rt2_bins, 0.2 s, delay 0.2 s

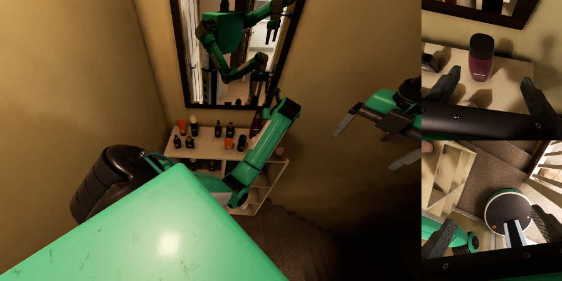R 543 -6 408, 5 1 -100, -16 -99 -2, 110. L 737 334 208, 48 52 -70, 73 -69 -1, 87. Camera 110 61 672, 46 53 -72, 75 -66 0

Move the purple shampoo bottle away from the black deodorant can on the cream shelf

0 128 128 128 128 128 128 0 129 134 129 121 134 128 52
